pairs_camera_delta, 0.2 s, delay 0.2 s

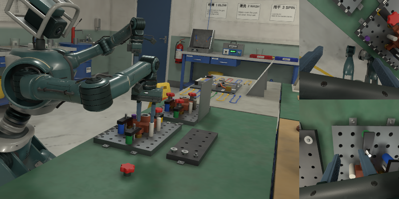R -16 73 1149, -6 97 24, -98 -10 16, 40. L -71 -160 1498, -6 97 24, 7 24 -97, 110. Base. Camera 467, 7 -97 -24

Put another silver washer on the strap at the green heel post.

R: position x=+32 y=+11 z=-15 rotation rx=+1.3 ry=-16.2 rz=-4.3 | base forward=+0 left=+0 turn_left=+0.0
